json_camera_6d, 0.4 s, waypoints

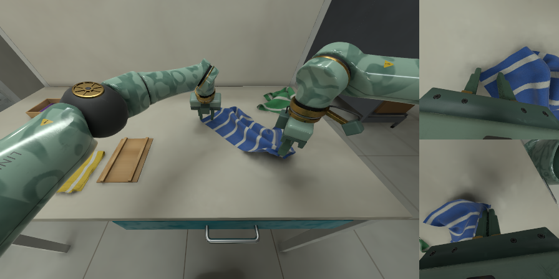R 207 30 399, 0 70 71, -50 62 -61, 2. L -13 -98 611, 1 44 90, 100 3 -3, 36. Base. Head 0 46. Camera 1189, 0 -70 -72
{"right": {"position": [0.207, 0.030, 0.399], "rotation": [0.868, 0.353, -0.349, -0.496, 0.620, -0.608], "gripper": 0.002}, "left": {"position": [-0.013, -0.098, 0.611], "rotation": [0.040, -0.896, 0.443, 0.999, 0.030, -0.031], "gripper": 0.036}, "base": [0.000, 0.000, 0.000], "head": [-0.001, 0.800]}

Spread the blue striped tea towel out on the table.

{"right": {"position": [0.207, 0.030, 0.398], "rotation": [0.868, 0.352, -0.349, -0.496, 0.620, -0.608], "gripper": 0.000}, "left": {"position": [-0.013, -0.096, 0.613], "rotation": [0.041, -0.898, 0.438, 0.999, 0.030, -0.031], "gripper": 0.036}, "base": [0.000, 0.000, 0.000], "head": [-0.001, 0.799]}
